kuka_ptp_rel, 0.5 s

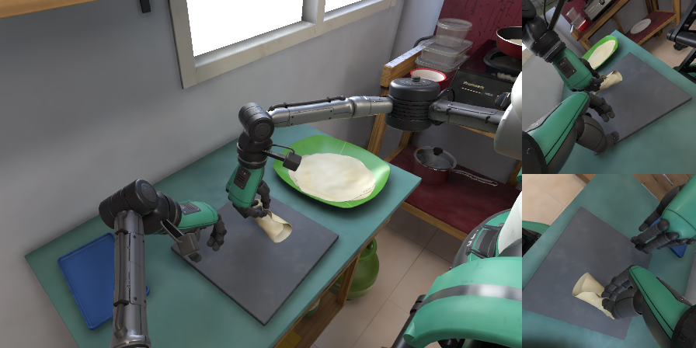R joints 88 13 -82 76 81 -86 -21, 500 17 65, -6 -49 -87, 10 86 -50, 0, tips 14 41 124, 22 53 125, 4 53 124, -13 48 122, -27 50 110. L joints 66 53 -56 92 102 -77 -57, 503 184 74, 0 0 -100, -3 100 0, 25, tips 15 -26 124, 23 -67 125, 7 -67 125, -10 -40 66, -21 -39 59. Torso joints 229. Base. Camera 150 411 611, 51 -57 -65, -74 -67 0

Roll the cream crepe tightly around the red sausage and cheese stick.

R: PTP_REL {A1 0.18, A2 -1.62, A3 -0.58, A4 -1.63, A5 -0.49, A6 -0.63, A7 0.12}
R: GRIP(0.3)
L: GRIP(25.2)
